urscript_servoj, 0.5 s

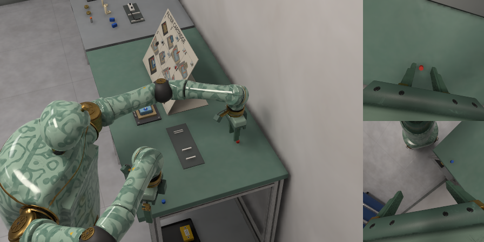R joints 133 21 -95 107 -95 106 -129, 411 -40 207, 0 0 -100, 0 100 0, 110. L joints 95 49 -75 57 121 -118 77, 605 453 53, -1 -1 -100, -50 86 0, 38. Torso joints 244. Base. Camera 739 -895 1461, -18 69 -70, 98 21 -5
servoj([2.3143, 0.3590, -1.6588, 1.8648, -1.6526, 1.8561, -2.2575]) # right
rq_move(0) # right
servoj([1.6538, 0.8605, -1.3141, 0.9948, 2.1183, -2.0552, 1.3377]) # left
rq_move(168) # left
set_torso([0.244])
set_base([0.000, 0.000, 0.0000])

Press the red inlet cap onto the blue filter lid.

servoj([1.6452, 0.7974, -1.3047, 0.8769, 2.0594, -2.0183, 1.2516]) # left
set_base([0.000, 0.000, 0.0001])
